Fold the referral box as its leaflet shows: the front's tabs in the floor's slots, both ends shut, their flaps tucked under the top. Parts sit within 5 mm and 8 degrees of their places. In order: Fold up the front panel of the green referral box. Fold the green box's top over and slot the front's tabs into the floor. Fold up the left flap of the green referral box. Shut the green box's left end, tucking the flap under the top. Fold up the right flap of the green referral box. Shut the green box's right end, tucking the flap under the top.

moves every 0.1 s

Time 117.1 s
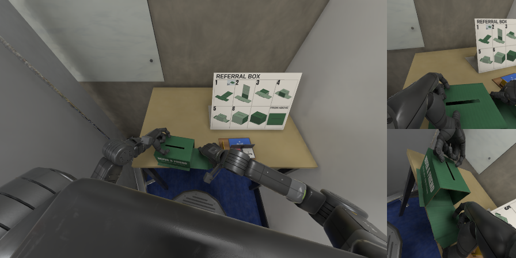C556 R516649304502600500439502579042t515508618i515586618m506543575r490540567l479539560e600610252 L471632315560580500503498400038t515489613i515417614m506457575r490460566l479461559e411620223 E514555

R499501503489501488500
R499503503491504488500t501501499
R498505503493507490500
R498506504496511493500
R498506505498515498500t501502499
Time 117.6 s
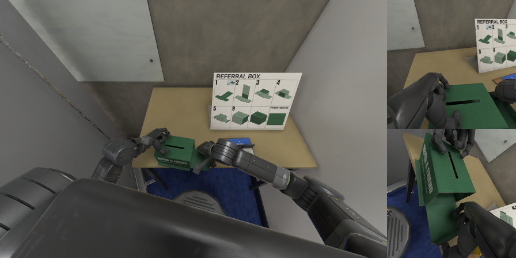C556 R516650304517598487447520582042t514507617i516584618m506543575r490540567l479539560e592611261 L471632315560580501504498400038t515489613i515417614m506457575r490460566l479461559e411620223 E514555

R496505506500518501500
R493504506502515505500t502502500 Lt492500500
R492505505505509507500i499503500
R492505503509503509500i500505500
R493504501511499510500i500506501e513504481 Lt491500501
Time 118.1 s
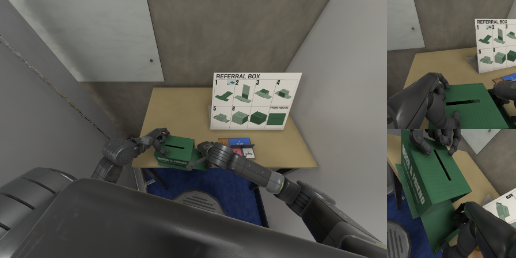C556 R513651306507599490462512592041t515508617i515583618m506543575r490540567l479539560e589615257 L471632315560580501504499400038t515489613i515417614m506457575r490460566l479461559e411620223 E514555

R496502499511499511500
R500499499510502510500i500503501
R507494497509505511500i500499500
R512491496509507513500
R514488495510508514500i500498499
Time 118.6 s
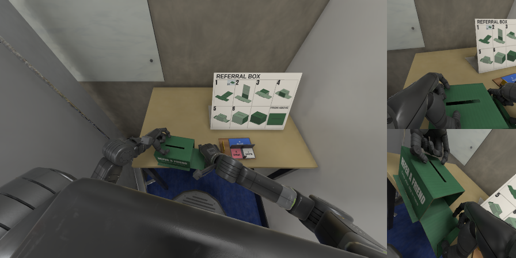C556 R513650305490599506466491593040t516510617i515587619m506543575r490540567l479539560e597616245 L471632315560580501503498400038t515489613i515417614m506457575r490460566l479461559e411620223 E514555

R513488495510508514500
R512491495509508513500t500499501i500499500
R511495496506509513500
R510498497505509513500t500499500 Li499500500
R509499498505509514500
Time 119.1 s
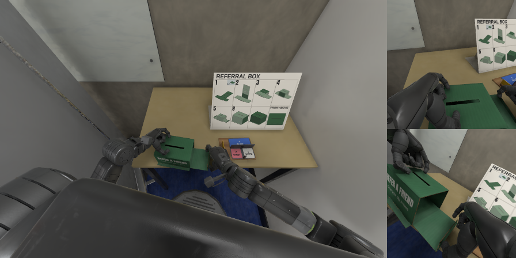C556 R518647303470593520483474595041t516509618i515585618m506543575r490540567l479539560e603616229 L471632315560580501503498400037t515489613i515417615m506457575r490460566l479461559e411620223 E514555

R510500498506508513500t499499500e504499468
R509500498506507512500e502500470
R506500499504505508500e500500479 Li501500500
Li501500500
hold
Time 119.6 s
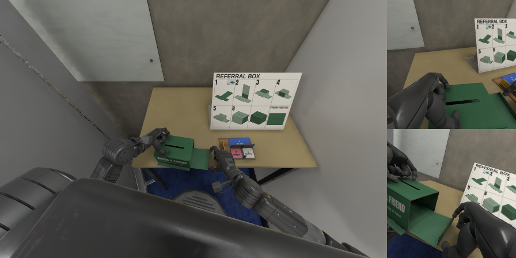C556 R521646302458586530497465594042t515508618i515585618m506543575r490540567l479539560e604616218 L471632315560580500503498400037t515488613i515417614m506457575r490460566l479461559e411620223 E514555

Li499500500
Li499500500
R500502501501502502500
R501504501502505505500
R501507501503507508500
R501507501504508510500
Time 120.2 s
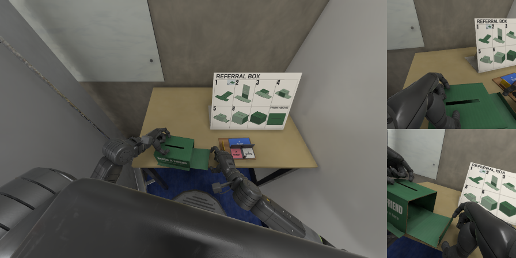C556 R521648302455582534504463593042t515508618i515585618m506543575r490540567l479539560e601617213 L471632315560580500503498400037t515489613i515417614m506457575r490460566l479461559e411620223 E514555

R500506501503509509500
R497503501502510507500 Lt492501500
R495498503501507506500
R494492504500502505500
R492485505500497504500 Li499500501
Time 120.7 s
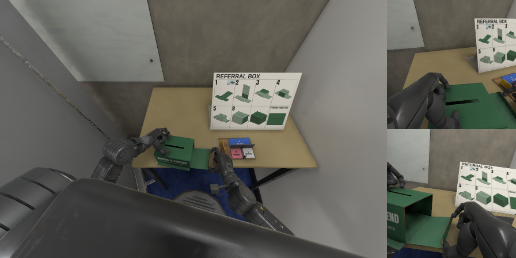C556 R519648303450575542519462591042t515508618i515585618m506543575r490540567l479539560e593621205 L471632315560580500503498400037t515489613i515417614m506457575r490460566l479461559e411620223 E514555

R489479506500494502500
R485477506500492501500
R483479507499491500500e511497529
R482484507500491500500e509498529
R481489507501490500500
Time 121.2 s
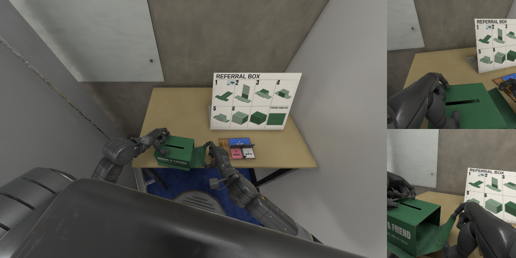C556 R512639305444575536509462592042t514508618i515585618m506543575r490540567l479539560e597620217 L471632315560580501503498400038t515489613i515418614m506457575r490460566l479461559e411620223 E514555

R481493507501490500500
R481495507499490500500
R485497506497494500500
R488499504495499499500t501501500
R491500503495503499500 Lt493500501
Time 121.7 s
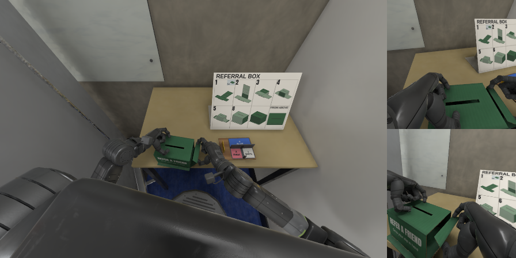C556 R504636307440575527498464593042t514508618i515585618m506543575r490540567l479539560e597620227 L471632315560580501503498400038t515489613i515418614m506457575r490460566l479461559e411620223 E514555

R492500503497505499500
R494499502501506500500t502500499 Lt493499500i500499500
R495497501505506501500
R495495501506505502500
R494493502505503502500t503500500i500499499 Li499499501
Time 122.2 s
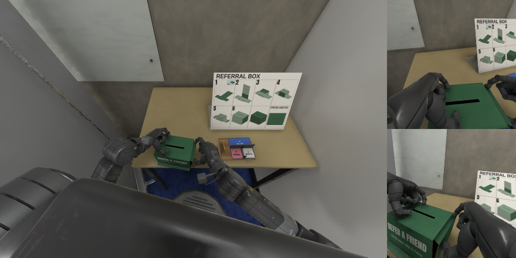C556 R501635307442574534505462592041t514508617i515586618m506543575r490540567l479539560e590624224 L471632315560580501503498400037t515489612i515417614m506457575r490460566l479461559e411620223 E514555

R493493503502501501500
R491493503500500500500
R491494503499499500500i500501500
R494496503499499500500t504501500
hold
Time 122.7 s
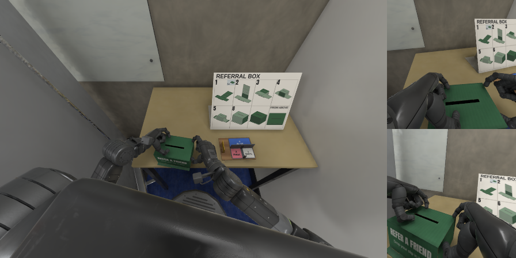C556 R498633308442574535505461592042t514508617i515585618m506543575r490540567l479539560e587625225 L471632315560580501503499400037t515489612i515417614m506457575r490460566l479461559e411620223 E514555

hold
Rt504501500
R500499501
R507498500t504500500e509496499 L500507501
R516497499t504500501i500500501 L500506502
R520496498t501499501 L500506505
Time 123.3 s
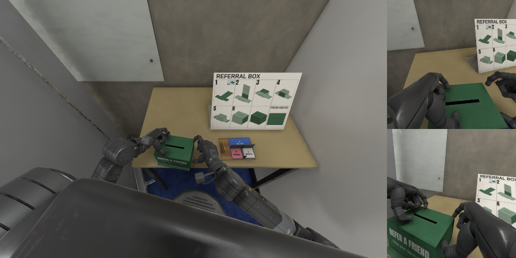C556 R501632308442574535505461592041t518508617i515586618m506543575r490540567l479539560e590624225 L471632315560580501503498400037t515489613i515417614m506457575r490460566l479461559e411620223 E514555

R519495498t498498502i500502503 L500506510
R517494498t497498503 L500506516
R516493498i500502504 L501506520t494498500
R516491499t499497505i500503505 L501506521
R515489499t500498503i500501503 L500505519t494498501i499497502
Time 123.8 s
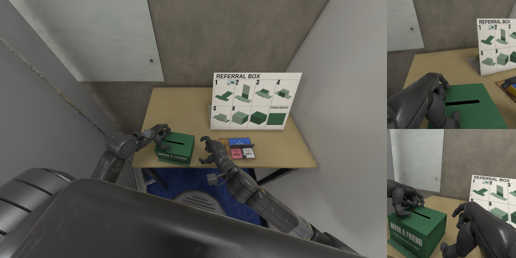C556 R509629306442574535505461592046t515505622i515590623m506543575r490540567l479539560e598620223 L472632322559580500503498400038t514489613i515418614m506457575r490460566l479461559e411622230 E514555

R514488501t500494503i500505502 L499500513
R512488501t502498501i500502501 L498493507t495500503i500494505
R511487502t502492501i500507501 L496485504503500498500t496501505i500492506
R510485501t499499500i500500501 L494479503506500496500t499502503i500497504
R509484501t498494500i500505500e511491507 L492478502509500495500t505505507i501496506
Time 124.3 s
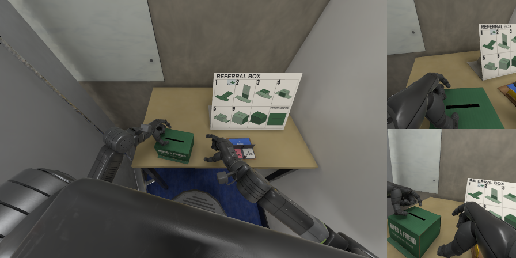C556 R515623306442574535505461592057t517498625i515596626m506543575r490540567l479539560e604616223 L470627325561579503503501400042t509490617i514410621m506457575r490460566l479461559e410622233 E514555

R507486501t498492499i500508499e510492507 L491479503509500495500t506504505i501501502
R505491501t500490498i501510497 L491480504509500495500t503507506i501496503
R502496501 L491481505508500495500t502503503i500501501
Ri500503499 L490482505508500495500t502507502i499494502
L490483505508500495500t503511500i500491500
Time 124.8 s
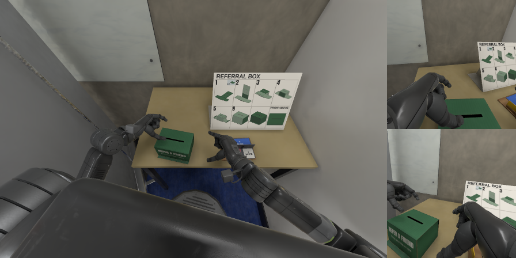C556 R517619306442574535505461592069t515489623i516602625m506543575r490540567l479539560e606614225 L466617327567573514504515401052t515498625i515407625m506457575r490460566l479461559e406619229 E514555

Rt500499500 L493489504t500514498i500487498
Lt499510498
hold
L501499501
hold
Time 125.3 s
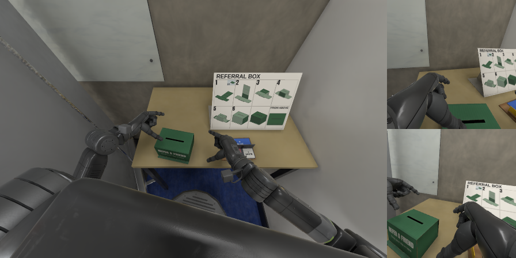C556 R517619306442574535505461592072t515488623i515606624m506543575r490540567l479539560e606614225 L464614328569571517504520402072t515512623i515394624m506457575r490460566l479461559e405618228 E514555

hold
hold
hold
hold
hold
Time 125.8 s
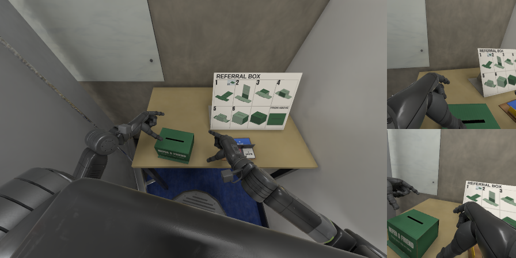C556 R517619306442574535505461592072t515488623i515606624m506543575r490540567l479539560e606614225 L464614328569571517504520402072t515512623i515394623m506457575r490460566l479461559e405618228 E514555

hold
hold
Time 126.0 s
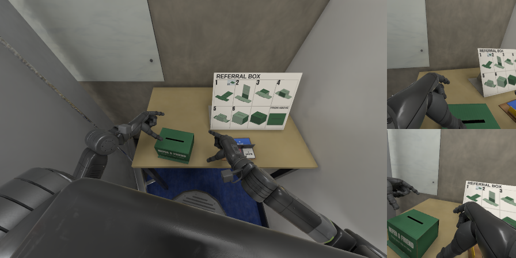C556 R517619306442574535505461592072t515488623i515606624m506543575r490540567l479539560e606614225 L464614328569571517504520402072t515512623i515394623m506457575r490460566l479461559e405618228 E514555

hold
hold
hold
hold
hold
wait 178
done
